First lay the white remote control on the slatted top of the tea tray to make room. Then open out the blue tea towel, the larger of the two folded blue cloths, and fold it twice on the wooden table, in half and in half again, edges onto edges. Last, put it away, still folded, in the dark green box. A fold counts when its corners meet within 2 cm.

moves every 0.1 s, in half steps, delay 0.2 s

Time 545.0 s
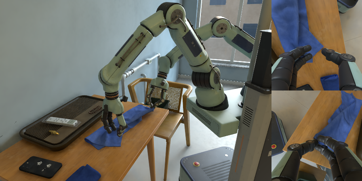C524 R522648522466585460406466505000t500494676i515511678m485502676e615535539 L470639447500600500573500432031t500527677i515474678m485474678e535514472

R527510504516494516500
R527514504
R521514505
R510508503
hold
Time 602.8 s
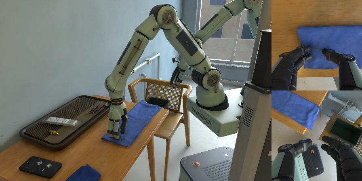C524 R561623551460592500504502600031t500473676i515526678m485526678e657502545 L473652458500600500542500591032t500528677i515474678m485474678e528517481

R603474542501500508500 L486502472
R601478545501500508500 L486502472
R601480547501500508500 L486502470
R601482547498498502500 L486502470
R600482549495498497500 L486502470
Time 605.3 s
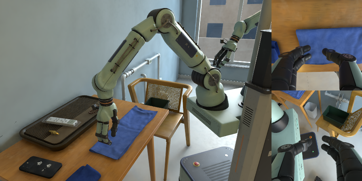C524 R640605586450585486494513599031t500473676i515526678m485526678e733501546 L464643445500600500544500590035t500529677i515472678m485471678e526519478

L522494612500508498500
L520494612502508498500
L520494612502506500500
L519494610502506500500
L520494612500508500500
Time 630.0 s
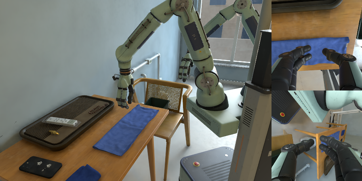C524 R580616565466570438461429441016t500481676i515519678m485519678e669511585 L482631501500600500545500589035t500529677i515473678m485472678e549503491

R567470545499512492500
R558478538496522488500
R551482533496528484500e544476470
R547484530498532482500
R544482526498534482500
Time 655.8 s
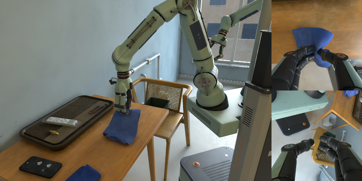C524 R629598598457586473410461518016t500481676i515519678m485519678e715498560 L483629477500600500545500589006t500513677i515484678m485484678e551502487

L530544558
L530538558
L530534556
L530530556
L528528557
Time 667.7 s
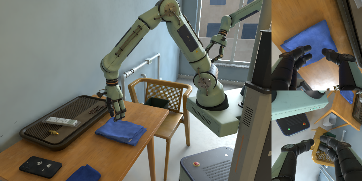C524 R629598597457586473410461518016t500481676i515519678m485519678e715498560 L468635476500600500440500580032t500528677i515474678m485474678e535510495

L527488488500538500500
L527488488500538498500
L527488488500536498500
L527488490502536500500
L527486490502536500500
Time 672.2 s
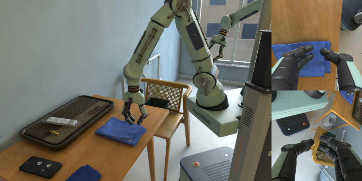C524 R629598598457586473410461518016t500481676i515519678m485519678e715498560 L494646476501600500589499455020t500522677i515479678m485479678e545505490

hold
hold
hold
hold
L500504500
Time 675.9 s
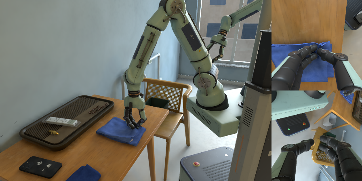C524 R629598597457586473410461518016t500481676i515519678m485519678e715498560 L493651476499600500589500454000t500511677i515494679m485492678e540507492

L499474496
L500474498
L498474498
L497476496
hold
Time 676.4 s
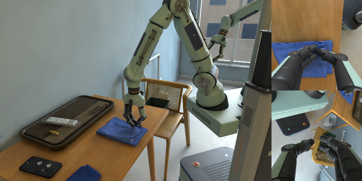C524 R629598598457586473410461518016t500481676i515519678m485519678e715498560 L493646475499600500589501454000t500511677i515494679m485492678e545504489

L500496498
L500500500
hold
hold
hold
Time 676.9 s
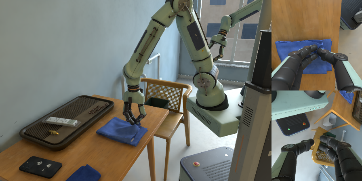C524 R629598598457586473410461518016t500481676i515519678m485519678e715498560 L493643475500600500589500454000t500511677i515494679m485492678e547504488

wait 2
L494480503
L487460508
L482450513
L482452515
L478454515
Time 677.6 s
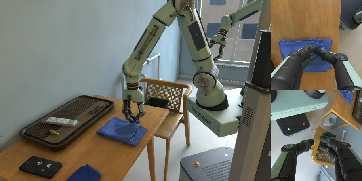C524 R629598597457586473410461518016t500481676i515519678m485519678e715498560 L492639475499600500589501454000t500511677i515494679m485492678e550503487

L478454515
L480456515
L482462513
L489476508
hold
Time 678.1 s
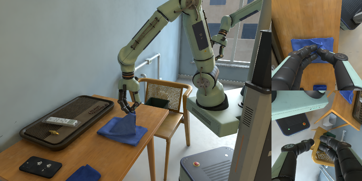C524 R629598598457586473410461518016t500481676i515519678m485519678e715498560 L486626479499600500589500454000t500511677i515494679m485492678e556501484

hold
hold
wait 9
L497490492492498503500
L496480482485498506500
L498480474481500509500
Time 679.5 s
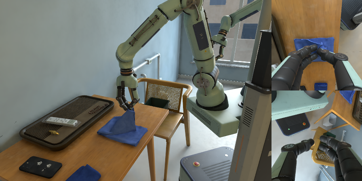C524 R629598597457586473410461518016t500481676i515519678m485519678e715498560 L485624480499600500589500454000t500511677i515494679m485492678e557501483

L502488469481500509500
L504498467479500509500
L502500467479500511500
L504502467479500511500
L504502467479500509500
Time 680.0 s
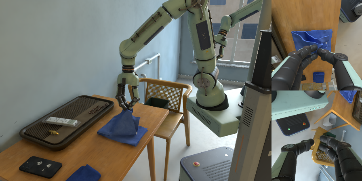C524 R629598597457586473410461518016t500481676i515519678m485519678e715498560 L485621473493599485589500455000t500511677i515494679m485492678e561499482

L504502469481500509500
L504500471483500508500
L501500482489500506500
L501500494
hold
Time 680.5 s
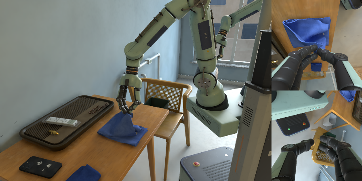C524 R629598597457586473410461518016t500481676i515519678m485519678e715498560 L485621464484593468589500455000t500511677i515494679m485492678e564499482

hold
hold
hold
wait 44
L491498491
L483498482
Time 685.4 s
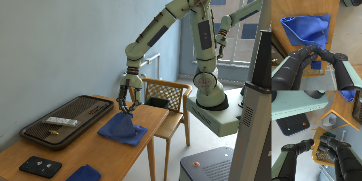C524 R629598597457586473410461518016t500481676i515519678m485519678e715498560 L485621464484593467589499455000t500511677i515494679m485492678e564499482

L477498477
L479498477
L477496479500500502500
L479496479
L477498479498502502500
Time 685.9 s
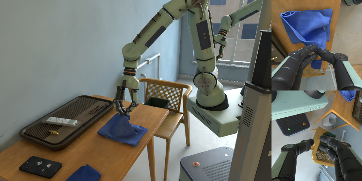C524 R629598598457586473410461518016t500481676i515519678m485519678e715498560 L481621459484593467589499455000t500511677i515494679m485492678e560499483

L479500479
L479500477
L479502477
L479504477
L481504478
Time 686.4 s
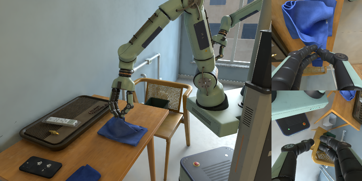C524 R629598597457586473410461518016t500481676i515519678m485519678e715498560 L475620453483593466589500454000t500511677i515494679m485492678e555501485

L481504478
L483504478
L488502486
hold
hold
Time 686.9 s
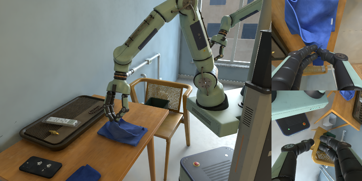C524 R629598597457586473410461518016t500481676i515519678m485519678e715498560 L470622448483593466589500454000t500511677i515494679m485492678e550503487

hold
hold
hold
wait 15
L503512504506498497500
L507524509511498494500
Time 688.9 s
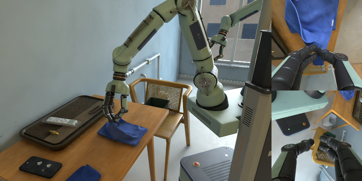C524 R629598597457586473410461518016t500481676i515519678m485519678e715498560 L470621447482593466589500454000t500511677i515494679m485492678e550503487

L510526517513500492500
L511520525513500494500
L512512531511500494500
L513508533509500495500
L513508535509500495500
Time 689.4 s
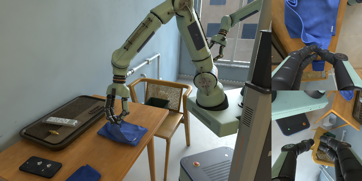C524 R629598597457586473410461518016t500481676i515519678m485519678e715498560 L472626451487596474589500455000t500511677i515494679m485493678e547504488

L515508534509500495500
L517510532509500495500
L518512530511500494500
L518514528513500494500
L520514526513500494500
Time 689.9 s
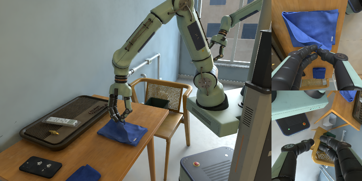C524 R629598597457586473410461518016t500481676i515519678m485519678e715498560 L475629460491598482589499455000t500511677i515494679m485493678e548503488

L521516523515500494500
L523518523515500494500
L525520521515500492500
L525520519513500492500
L523520517509500495500
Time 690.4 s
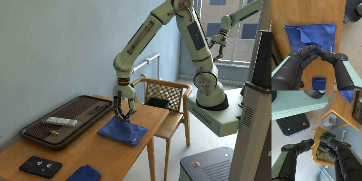C524 R629598597457586473410461518016t500481676i515519678m485519678e715498560 L481633467497600495589500455000t500511677i515494679m485493678e546504488

L522520515
L522522513
L522522513
L522522513
L520520511
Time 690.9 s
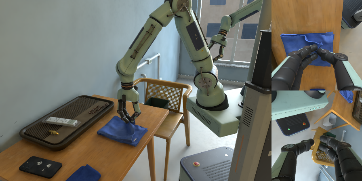C524 R629598598457586473410461518016t500481676i515519678m485519678e715498560 L487638471500600500589500455000t500511677i515494679m485493678e545505489

L513512508
hold
hold
hold
hold
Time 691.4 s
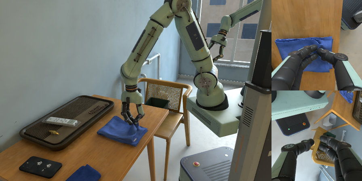C524 R629598597457586473410461518016t500481676i515519678m485519678e715498560 L491642473500600500589500455000t500511677i515494679m485493678e545505489

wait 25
L506504499495500491500
L512510500489502479500
L512514500486502472500
L512514500484500472500
L512514498487500476500
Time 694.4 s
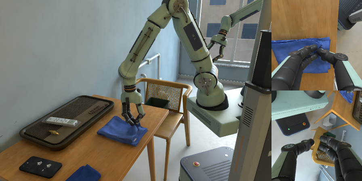C524 R629598598457586473410461518016t500481676i515519678m485519678e715498560 L493644473510599495588489454000t500511677i515494679m485493678e542506490

L510516501489500481500
L508518499492500485500
L506518499494500487500
L504512499497500490500
hold
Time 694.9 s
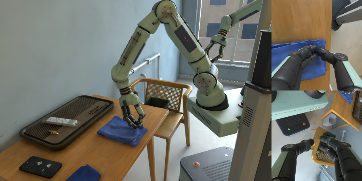C524 R629598597457586473410461518016t500481676i515519678m485519678e715498560 L496648473529595485584468457000t500511677i515494679m485493678e530513498

hold
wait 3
Lt500494496i500505497m500503498
Lt500505499i500493499m500492500
Lt500514500i500482500m500483501
Lt500516501i500480500m500482501
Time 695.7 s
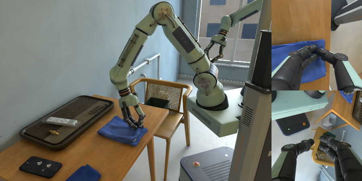C524 R629598598457586473410461518016t500481676i515519678m485519678e715498560 L496649473530594485584466457000t500511677i515494679m485493677e529514499

Li500486500
Lt500505500m500495500
Lm500498500
hold
Li500498501
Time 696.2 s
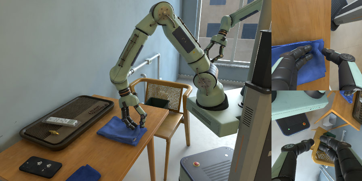C524 R629598598457586473410461518016t500481676i515519678m485519678e715498560 L496649473530594485584466457030t500527677i515475678m485475678e529514499

Lm500498501
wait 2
Lm500499500
L498494502i500499500
L497474505
L495458505503500506500
L495456505508500515500i500501500
L495460505511500525500i500501500m500501500
L492462503514500530500
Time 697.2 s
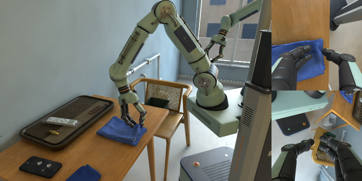C524 R629598598457586473410461518016t500481676i515519678m485519678e715498560 L495643473528595486584469456032t500527677i515474678m485474678e535509495

L494462503517500532500
L496468503514500528500
L496476503511500521500
L496488503506500511500
hold
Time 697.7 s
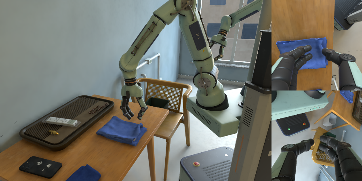C524 R629598597457586473410461518016t500481676i515519678m485519678e715498560 L493634475505600497589495454031t500527677i515474678m485475678e552502486

hold
hold
L514518498
L528536496502498498500
L534548495
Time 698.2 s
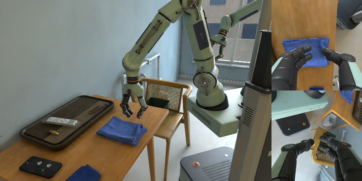C524 R629598597457586473410461518016t500481676i515519678m485519678e715498560 L493634475500600500589500454031t500527677i515474678m485475678e555501484

L533550493
L525546494
L516538498
L504534499
L502530500
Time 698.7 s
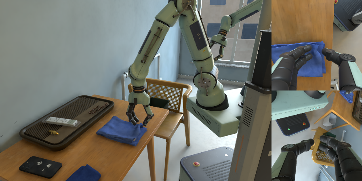C524 R629598597457586473410461518016t500481676i515519678m485519678e715498560 L500646474501600500589500455031t500527677i515474678m485475678e548503487

L500518500
L500506500
hold
hold
hold
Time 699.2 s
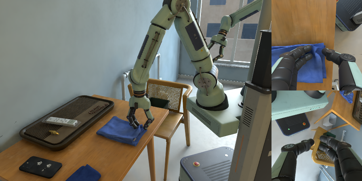C524 R629598597457586473410461518016t500481676i515519678m485519678e715498560 L500650474501600500589500455031t500527677i515475678m485475678e544505489

Lt500496500i500504500m500504500
Lt500495500i500505500m500505500
Lt500495500i500506500m500505500
Lt500495500i500506500m500506500
Lt500495500i500506500m500506500
Lt500495500i500506500m500506500
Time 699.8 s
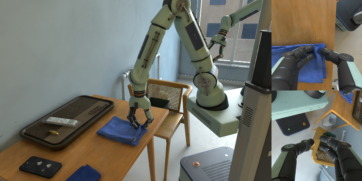C524 R629598598457586473410461518016t500481676i515519678m485519678e715498560 L500650474501600500589500455021t500522677i515479678m485479678e544505489

Lt500495500i500506500m500506500
Lt500495500i500506500m500506500
Lt500495500i500506500m500506500
Lt500495500i500506500m500506500
Lt500495500i500506499m500507499
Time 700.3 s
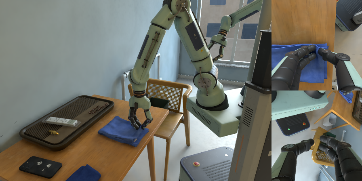C524 R629598598457586473410461518016t500481676i515519678m485519678e715498560 L500650474501600500589500455005t500515677i515488679m485487679e544505489

Lt500494500i500507499m500507499
Lt500494499i500507499m500507499
Lt500495498i500505498m500505498
Lt500490495i500509496m500509496
Lt500486494i500512495m500512495
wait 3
L498490502
L496480503
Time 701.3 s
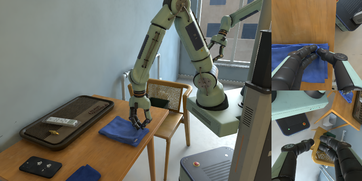C524 R629598598457586473410461518016t500481676i515519678m485519678e715498560 L500650474501600500589500455000t500512678i515492679m485492679e544505489

L496474503
L496476503
L498486502
hold
L500500500
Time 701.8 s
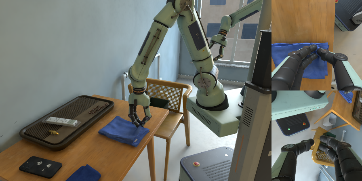C524 R629598597457586473410461518016t500481676i515519678m485519678e715498560 L500646474500600500589500455000t500512678i515492679m485493679e549503487

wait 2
Lt500490495i500508496m500508496
Lt500503497i500494498m500494498
Lt500518499i500483499m500480499
Lt500521499i500476499
Lt500519500i500479500m500479500
Lt500509500i500488500m500488500
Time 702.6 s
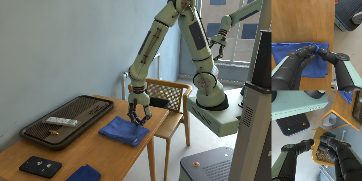C524 R629598597457586473410461518016t500481676i515519678m485519678e715498560 L500645474501600500589500455016t500521676i515483678m485482678e549503487

hold
Lm500498500
hold
hold
L496484501
L492468501
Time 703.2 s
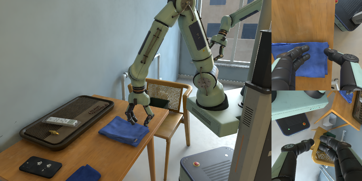C524 R629598598457586473410461518016t500481676i515519678m485519678e715498560 L500645474501600500589500455045t500534676i515467678m485467678e549503487

L490456499
L490454501
L490460503
L492468501498500502500
L496482501
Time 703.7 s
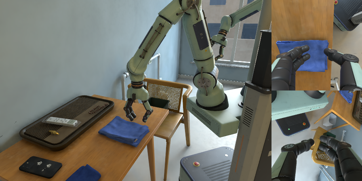C524 R629598597457586473410461518016t500481676i515519678m485519678e715498560 L498636474500600500589500455045t500534676i515467678m485467678e557500483

L498494500500500500500
hold
hold
hold
L499500494500490500500t500497500i500503500m500504500
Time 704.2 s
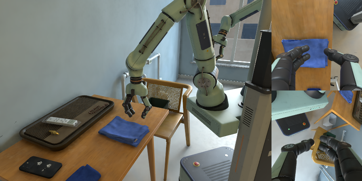C524 R629598598457586473410461518016t500481676i515519678m485519678e715498560 L497633475500600500589500455045t500534676i515467678m485467678e559500482

L496502488500476500500t500495500i500505500m500505500
L495506478500460500500m500505500
L492508475500448500500t500496500i500505500m500505500
L492508471500442500500t500498500i500501500m500502500
L492508471500440500500t500495499i500504499m500504499
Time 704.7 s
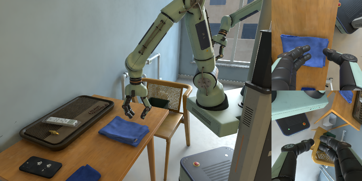C524 R629598598457586473410461518016t500481676i515519678m485519678e715498560 L496634471500600500597500474036t500530676i515471678m485472678e556501484

L492508471500440500500t500499500i500501500m500501500
L492508471500440500500t500498500i500502500m500503500
L492508471500440500500t500501501i500500501m500500501
L492508469500440500500
L492508469500440500500m500499500
